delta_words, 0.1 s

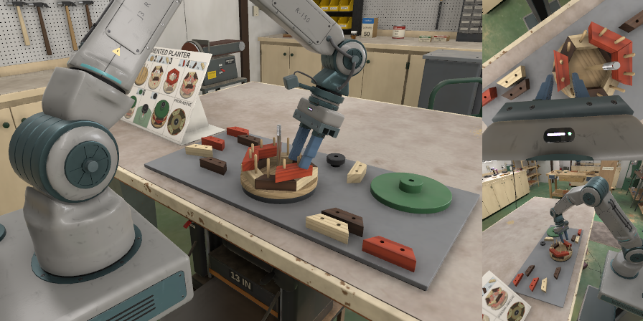R 114 323 718, -38 92 -13, -33 0 94, 38. Base. Camera 426, -1 41 91, 100 4 0

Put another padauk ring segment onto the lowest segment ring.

R right 1 up 32 near 1 tipaway 0 B500500500
